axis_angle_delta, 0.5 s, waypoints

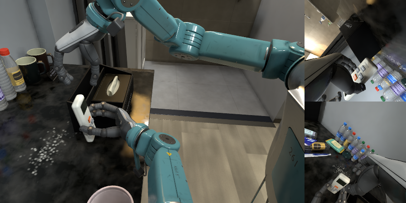R 672 -136 262, 0 3 -100, 100 0 0, 44, tips 15 18 125, 21 76 125, 4 76 125. L 670 -134 137, 100 6 3, -5 100 -3, 43, tips 16 -16 125, 21 -74 125, 5 -75 125. Camera 491 264 514, 2 -80 -60, -100 -6 4

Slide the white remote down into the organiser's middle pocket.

right position: 0.0 0.0 -0.5; gripper: 4.4; thumb: 0.0 0.0 0.0; index: 0.0 0.1 0.0; middle: 0.0 0.0 0.0
left position: -0.4 -0.4 0.8; rotation: 0.30 -0.91 -0.30 7.4; gripper: 2.9; thumb: 0.3 -3.8 -1.2; index: 0.0 2.4 -0.7; middle: 0.0 1.5 -0.4
